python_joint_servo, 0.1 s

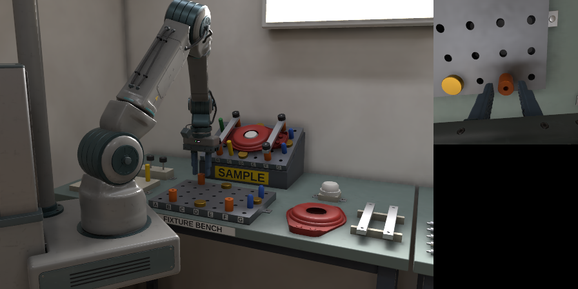R joints -18 35 30 110 -25 42 24, 421 315 64, 0 0 -100, -62 79 0, 35. Torso joints 499. Base. Camera -141 -925 455, 44 87 -22, 89 -45 0
arm.servo_j([-0.309, 0.605, 0.525, 1.913, -0.433, 0.742, 0.418])
arm.gripper.move(0.035)
torso.move(0.499)
base.move(0.000, 0.000, 0.000)

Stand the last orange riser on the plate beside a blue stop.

arm.servo_j([-0.318, 0.552, 0.556, 1.900, -0.391, 0.804, 0.420])
